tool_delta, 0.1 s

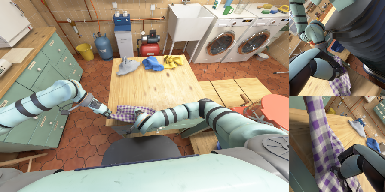R -37 585 209, 0 100 0, -30 0 95, 0, tips 13 37 102, 17 47 105, 4 46 103. L -193 476 180, 5 100 -2, -97 5 25, 0, tips 15 -41 102, 16 -49 106, 4 -37 101. Base. Head -6 54. Camera 1425, 1 85 53, 100 -1 0

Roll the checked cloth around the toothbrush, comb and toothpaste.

R500500498t502515493i500485494m500495498 L500499501t501484492i501521491m500500499
